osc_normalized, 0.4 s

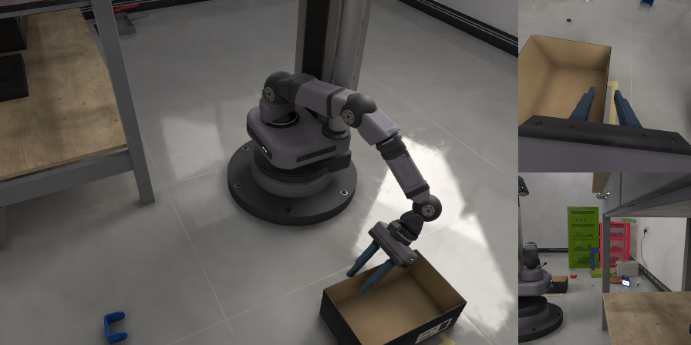R 89 527 83, 65 0 -76, 0 -100 -1, 47. Camera 635 1026 1073, -33 -68 -66, -90 44 0

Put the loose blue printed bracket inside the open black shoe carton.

[0.335, -0.024, 0.336, -0.003, -0.042, 0.055, 0.13]
